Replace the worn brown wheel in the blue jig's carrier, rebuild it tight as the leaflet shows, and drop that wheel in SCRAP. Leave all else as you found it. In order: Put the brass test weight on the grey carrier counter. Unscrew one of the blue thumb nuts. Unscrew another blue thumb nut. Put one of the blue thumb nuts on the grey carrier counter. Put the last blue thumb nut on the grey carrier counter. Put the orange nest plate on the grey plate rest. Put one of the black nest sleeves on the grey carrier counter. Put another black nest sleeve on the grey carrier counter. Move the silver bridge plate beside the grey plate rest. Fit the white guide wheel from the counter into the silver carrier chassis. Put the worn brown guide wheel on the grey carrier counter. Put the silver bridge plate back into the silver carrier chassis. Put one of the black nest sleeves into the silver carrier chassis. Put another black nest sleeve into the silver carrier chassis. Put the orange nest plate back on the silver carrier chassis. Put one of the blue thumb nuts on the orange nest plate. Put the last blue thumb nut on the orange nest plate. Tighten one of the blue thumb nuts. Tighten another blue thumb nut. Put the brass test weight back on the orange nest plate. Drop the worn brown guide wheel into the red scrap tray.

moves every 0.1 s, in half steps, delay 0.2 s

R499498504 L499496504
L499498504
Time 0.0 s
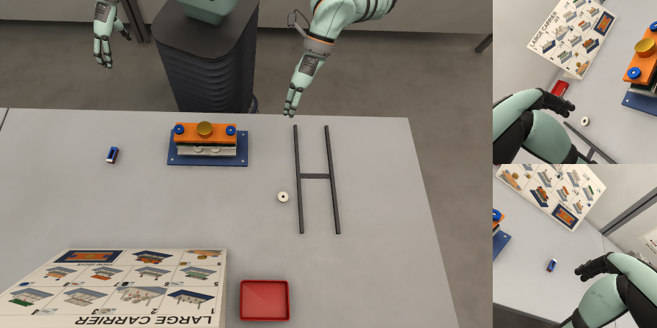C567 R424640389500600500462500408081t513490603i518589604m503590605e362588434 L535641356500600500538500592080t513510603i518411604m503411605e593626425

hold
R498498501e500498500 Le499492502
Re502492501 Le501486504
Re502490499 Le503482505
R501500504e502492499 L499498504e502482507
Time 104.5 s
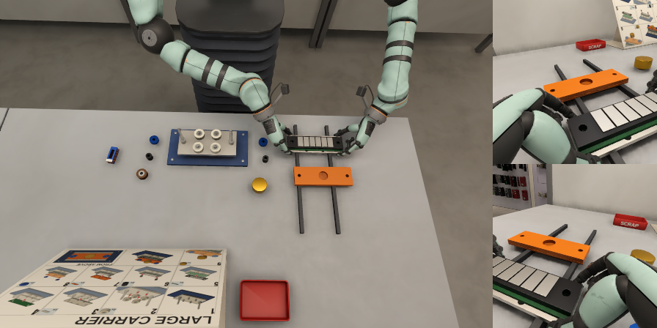C567 R540691350564577498498499400035t513506605i512570605m505536558e446639402 L578691349436577501501500600034t513493605i513428605m505463557e612629439

Li503529494m500500498
R498496501m500500498 L498494501
R498484501 L498482501
R498468501e491492487 L498468501
R497448503m500501498e486488484 L498448501m500499499
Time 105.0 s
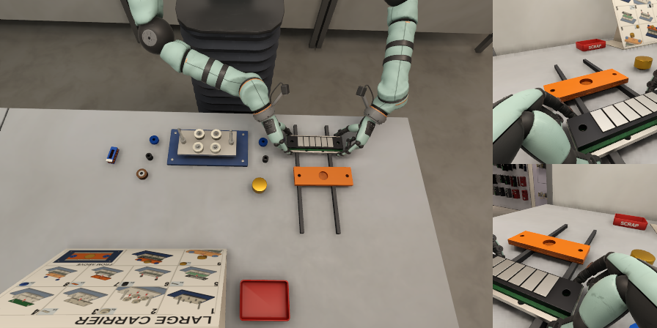C567 R540691350564577498498499400035t513506605i512570605m505536555e446639402 L578691350436577501501500600034t513492604i513428605m505463554e612629439

R497432503e484488483 L499432504
R497422503e486486482 L499420504
R495418503e486486482 L497416503
R489424501e484486481 L489424501
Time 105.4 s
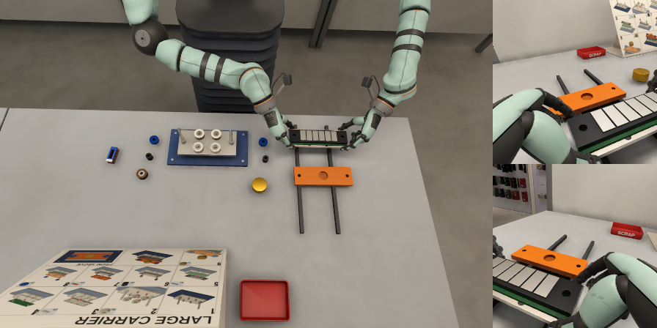C567 R540679350564577498498499400035t512506605i512570605m505537553e443637399 L578680350436577501501500600034t513492604i514428605m505462553e618622440

R479436501e479488484 L479434501
R463448500e466492489 L465444499
R449458499e455494492 L451456499
R440468501e447494496 L442466501
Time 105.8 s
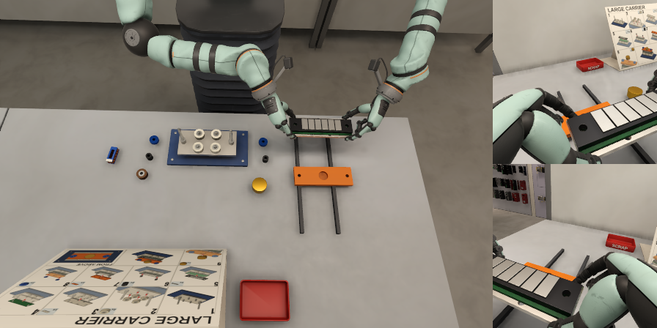C567 R537665350564577498498499400035t512506605i512570605m505537553e439635396 L575665350436577501501500600034t513492604i514428605m505462553e624610439

R436476500e444494500 L438472500
R435482502e444494502 L436478500
R435486502e443492504 L435484502
R436488500e443490506 L435486502
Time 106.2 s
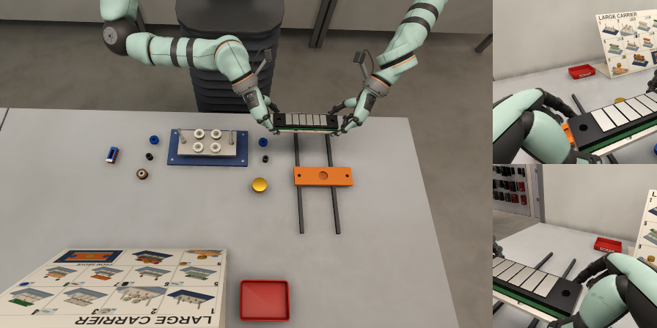C567 R525659349564577498498499400035t512506605i512570605m505537553e427634395 L562659349436577501501500600034t513492604i514428605m505462553e625605435

R434490499e442488507 L436488500
R434492501e442486509 L434490499
R434492501 L434492501
R434494499 L435492502
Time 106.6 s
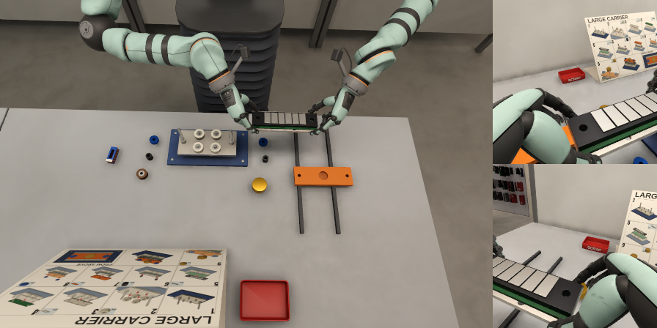C567 R511657349564577498498499400035t513506605i512570605m505537553e414632397 L548657349436577501501500600034t513492604i514428605m505462553e621612431

R434496499 L436494500
R435496502 L436496500
R435496502e444472516 L435494502
R434496499 L435496502
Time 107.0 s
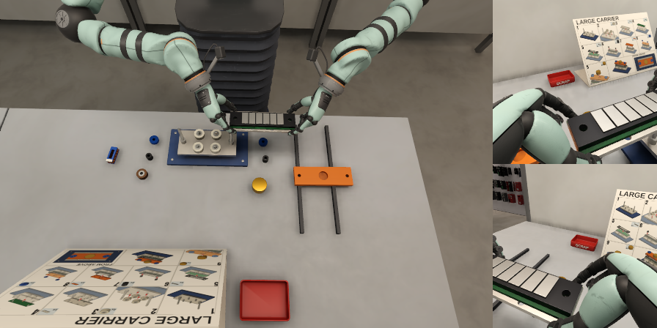C567 R496657349564577498498499400035t512506605i512570605m505537553e401629401 L534657348436577501501500600034t513492604i514428605m505462553e614622426

R434498499 L435496502
R436500500 L437498502
R435500502 L437500502
R435500502 L437502502
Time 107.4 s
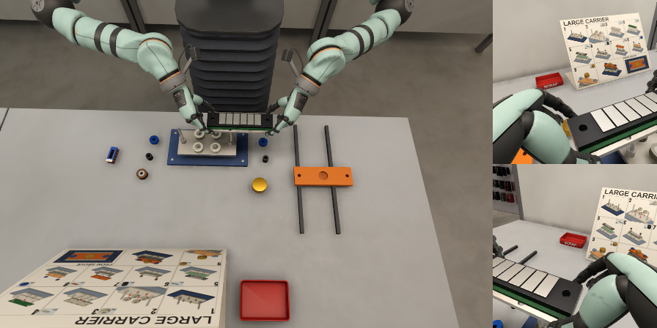C567 R482657348564577498498499400035t512506605i512570605m505537553e389623406 L519657348436577501501500600034t513492604i514428605m505462553e604630421

R436502500 L438502500
R438508500 L440506501
R442512501 L446512502
R458516501 L460514502t503471494
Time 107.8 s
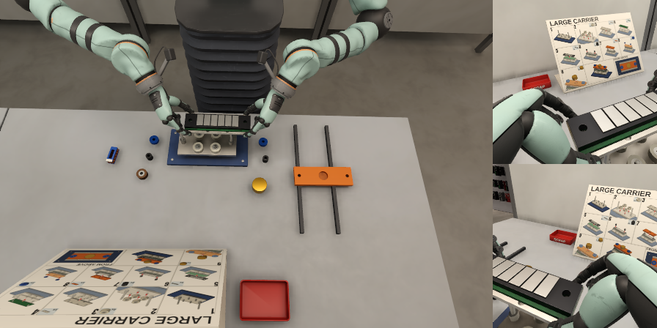C567 R468659348564577498498499400035t512506605i512570605m505537553e379617412 L505659347436577501501500600034t513492604i514428605m505462553e593637416

R475516502 L477514502
R489508501 L491508502
hold
hold
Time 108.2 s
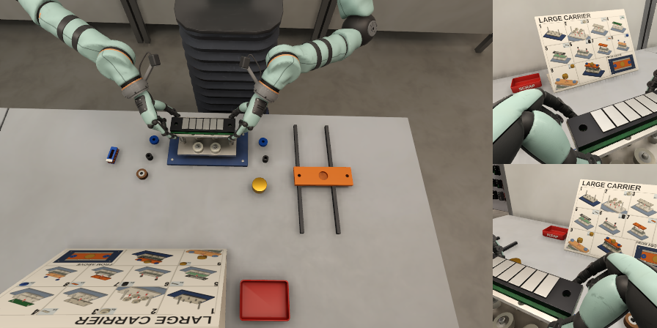C567 R459663347564577498498499400035t512506605i512570605m505537553e375614416 L497663347436577501501500600034t513492604i514428605m505462553e584642414

hold
hold
hold
L505496503
hold
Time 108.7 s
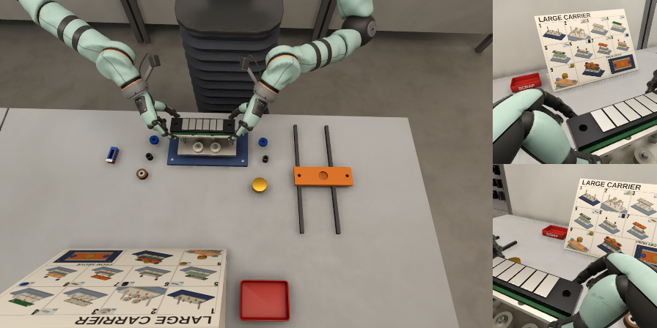C567 R459663347564577498498499400035t512506605i512570605m505537553e375614416 L497663347436577501501500600034t513492604i514428605m505462553e584642414

L505496503
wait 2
L503496503
R501498504 L503500503
R503504505502500501500 L506504502
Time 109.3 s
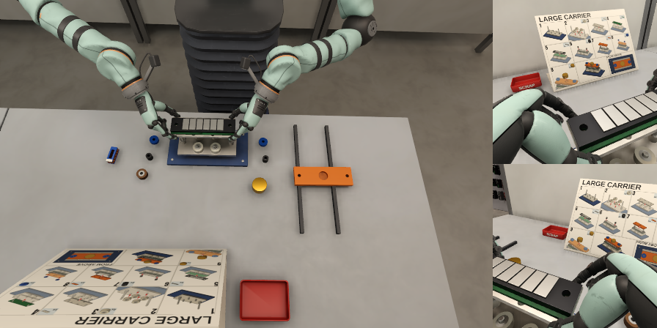C567 R459663347564577498498499400035t512506605i512570605m505537553e375614416 L497663347436577501501500600034t514492604i514428605m505462553e584642415

R501506504 L506506502
R501504502e501500496 L503506503
R501506502e502502499 L503506503
R499506504e502504501 L503506503
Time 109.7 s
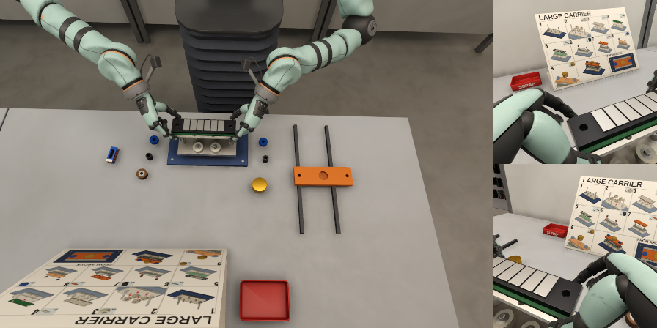C567 R460665348564577499498500400035t512506605i512570605m505537553e375615416 L497665347436577501501500600034t514492604i514428606m505462553e584642415

R499504504e502502501 L503506503
R499506504e502504499 L503506503
Re502502499 L501500502
hold
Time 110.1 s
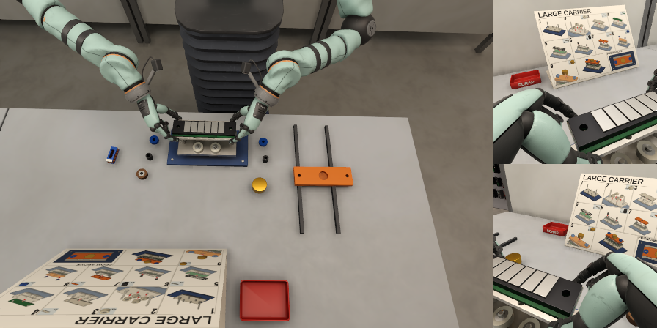C567 R460667348564577499498500400035t512506605i512570605m505537553e376616416 L497667347436577501501500600034t514492604i514428605m505462553e584643416

L503494503500500500500
hold
hold
R499496502
R499498502
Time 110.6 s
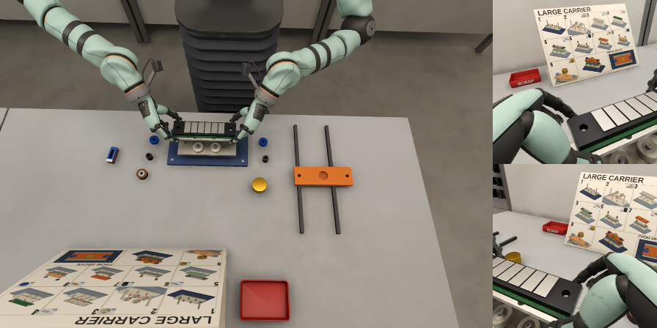C567 R460668348564577499498500400035t512506605i512570605m505537553e376616416 L497668347436577501501500600034t514492604i514428605m505462553e584643416

R499498502 L504498501
R499498502 L504500501
R499500504 L501500502
R499500504 L501500502
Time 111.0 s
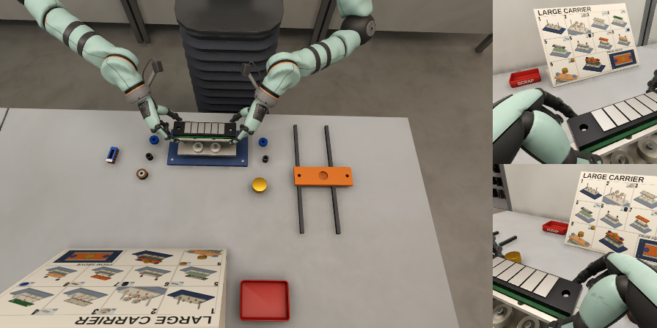C567 R460668347564577499498500400035t513506605i512570605m505537553e376617416 L498669347436577501501500600034t514492604i514428605m505462553e584643416

hold
R501496502
hold
hold
hold
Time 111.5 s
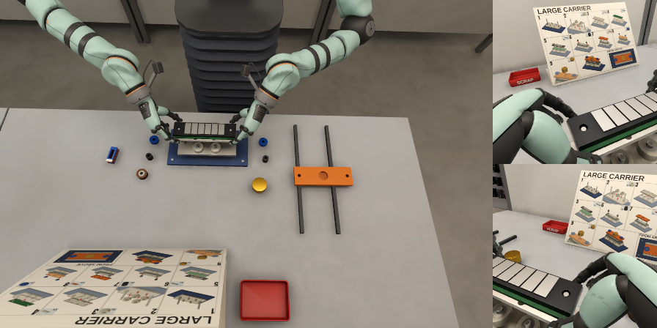C567 R460669348564577499498500400035t512506605i512570605m505537553e376617417 L497669347436577501501500600034t514492604i514428605m505462553e584643416

R499500502 L503500503
R499504502 L503504503
R499506504 L503506503
R499506504 L501506502
R499506502 L501506502
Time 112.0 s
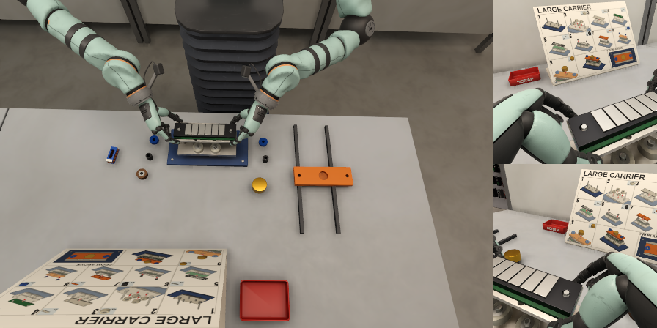C567 R460671348564577499498500400035t513506605i512570605m505537553e377618417 L498671347436577501501500600034t514492604i514428605m505462553e584643417

hold
hold
hold
R499498504 L503498503
R499502504 L503502503
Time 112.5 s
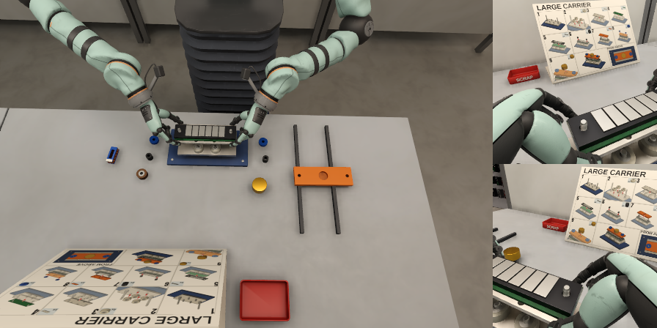C567 R460672348564577499498500400035t512506605i512570605m505537553e377619417 L497672347436577501501500600034t514492604i514428605m505462553e584644417

R499506502 L503506503
R499506502 L501506502
R499506502 L502506501
R501506502 L504506501
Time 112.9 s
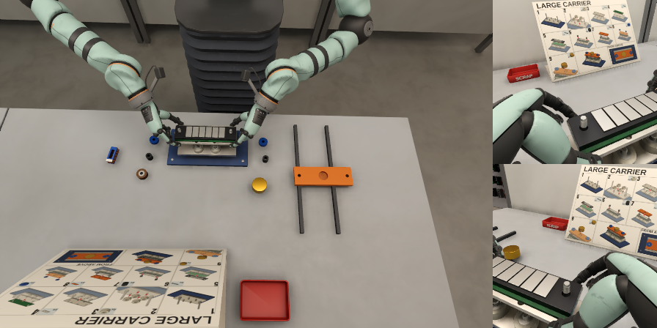C567 R460674348564577499498500400035t513506605i512570605m505537553e378620417 L497674347436577501501500600034t514492604i514428605m505462553e583644418

R501506502 L503508503
R499506502 L503508503
R499506502 L501506502
R499506504 L501506502
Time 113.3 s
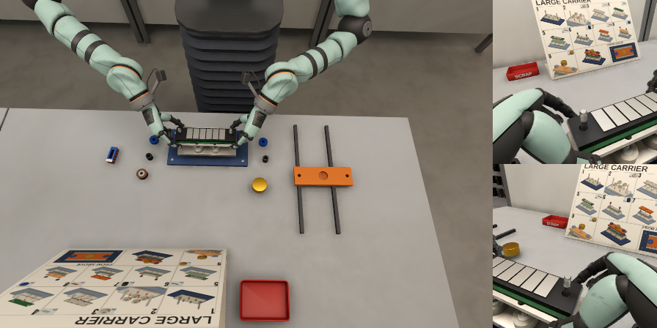C567 R460677348564577499498500400035t512506605i512570605m505537553e379621418 L498677347436577501501500600034t514492604i514428605m505462553e583644418

R499506504 L503506503
R499506502 L503506503
R501506502 L503506503
R501504504 L501504502
